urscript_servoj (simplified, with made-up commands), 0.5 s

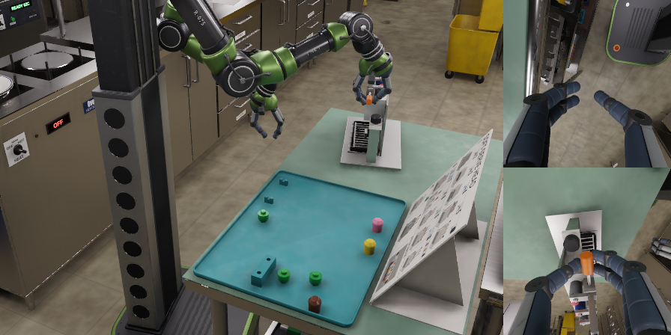R joints -35 23 87 -11 -73 -143, 561 126 1112, -6 22 -97, -100 -4 5, 11, tips 0 -14 144, 12 13 146, -12 14 146. L joints 2 -27 109 0 -110 0, 250 228 910, 19 1 -98, -98 -4 -19, 20, tips 0 19 145, 12 -18 147, -12 -18 147. Torso joints 841. Base. Camera 594 -1400 1772, -21 83 -51, 97 24 0
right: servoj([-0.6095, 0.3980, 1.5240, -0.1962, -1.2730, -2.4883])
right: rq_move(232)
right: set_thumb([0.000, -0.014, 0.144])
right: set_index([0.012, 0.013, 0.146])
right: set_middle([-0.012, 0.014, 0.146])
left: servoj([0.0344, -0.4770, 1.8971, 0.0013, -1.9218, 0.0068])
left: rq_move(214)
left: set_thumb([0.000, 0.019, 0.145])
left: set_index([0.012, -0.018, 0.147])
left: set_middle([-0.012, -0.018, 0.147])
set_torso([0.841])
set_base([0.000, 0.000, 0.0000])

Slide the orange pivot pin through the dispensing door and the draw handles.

right: servoj([-0.6313, 0.4177, 1.4942, -0.2100, -1.2666, -2.4648])
right: rq_move(254)
right: set_thumb([0.000, 0.005, 0.135])
right: set_index([0.012, -0.005, 0.138])
right: set_middle([-0.012, -0.003, 0.138])
left: rq_move(213)
set_base([0.000, 0.000, -0.0002])
